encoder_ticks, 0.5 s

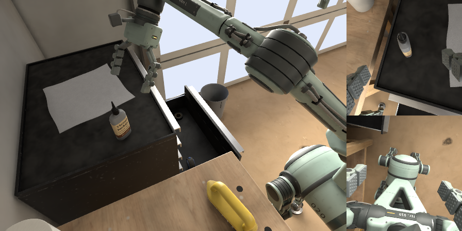R joints 141 7 -87 66 -43 115 -109, 405 46 1236, 0 0 -100, 0 -100 0, 116. L joints -27 139 13 57 102 -102 96, 483 658 1127, -24 52 -82, 91 42 0, 116. Torso joints 290. Camera 10 709 1482, 64 -23 -74, -40 -91 -6
3656,2123,1054,2794,1555,3359,813,116,1740,3627,2195,2693,3213,889,3140,116,290

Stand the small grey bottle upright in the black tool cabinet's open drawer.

3656,2123,1054,2795,1555,3360,813,116,1744,3579,2173,2739,3193,924,3190,76,290
